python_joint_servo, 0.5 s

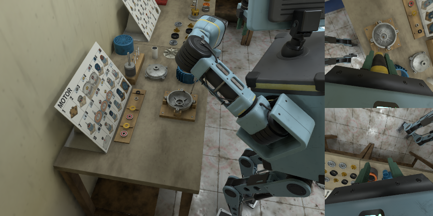R joints 130 71 -81 119 106 -108 1, 395 -352 231, 0 0 -100, -76 64 0, 50. L joints 140 1 -104 92 109 -101 -14, 433 17 187, 7 41 -91, 99 -15 0, 29. Torso joints 422. Base. Camera 51 856 927, 38 -55 -74, -82 -58 1
right.servo_j([2.274, 1.243, -1.412, 2.070, 1.855, -1.881, 0.009])
right.gripper.move(0.050)
left.servo_j([2.445, 0.025, -1.809, 1.602, 1.907, -1.763, -0.246])
left.gripper.move(0.029)
torso.move(0.422)
base.move(0.000, 0.000, 0.000)

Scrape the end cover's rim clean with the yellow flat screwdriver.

right.servo_j([2.270, 1.245, -1.414, 2.067, 1.852, -1.879, 0.003])
left.servo_j([2.473, 0.108, -1.728, 1.643, 1.902, -1.719, -0.445])
left.gripper.move(0.000)
